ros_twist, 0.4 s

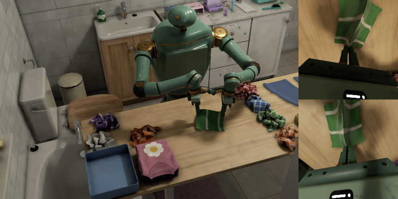R 483 -48 92, 11 11 -99, 92 -39 6, 4. L 547 76 92, 0 -16 -99, -92 39 -6, 6. Base. Camera 1736 -585 1243, -77 16 -62, 26 96 -7

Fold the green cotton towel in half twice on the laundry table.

right_twist: {linear: {x: 0.072, y: -0.022, z: 0.090}, angular: {x: -0.12, y: -0.28, z: 0.22}}
right_gripper: {position: 0.005}
left_twist: {linear: {x: 0.041, y: -0.009, z: 0.091}, angular: {x: -0.10, y: -0.29, z: 0.21}}
left_gripper: {position: 0.006}
cmd_vel: {linear: {x: 0.000, y: 0.000}, angular: {z: 0.000}}
